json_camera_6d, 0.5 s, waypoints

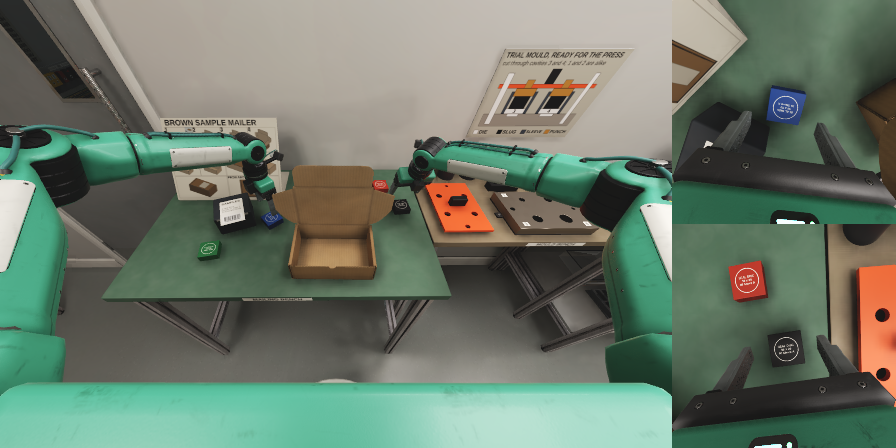R 250 -121 813, -5 35 94, 99 -9 8, 85. L -237 -67 766, 0 67 74, 66 55 -50, 85. Base. Head 0 48. Camera 613, 0 -67 -75
{"right": {"position": [0.250, -0.121, 0.813], "rotation": [-0.114, -0.934, 0.338, 0.992, -0.090, 0.085], "gripper": 0.085}, "left": {"position": [-0.237, -0.067, 0.766], "rotation": [0.748, -0.495, 0.443, 0.664, 0.553, -0.503], "gripper": 0.085}, "base": [0.000, 0.000, 0.000], "head": [0.000, 0.837]}

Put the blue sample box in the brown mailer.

{"right": {"position": [0.250, -0.067, 0.860], "rotation": [-0.105, -0.937, 0.333, 0.993, -0.084, 0.079], "gripper": 0.077}, "left": {"position": [-0.234, -0.020, 0.819], "rotation": [0.754, -0.489, 0.439, 0.657, 0.557, -0.507], "gripper": 0.080}, "base": [0.000, 0.000, 0.000], "head": [0.001, 0.837]}
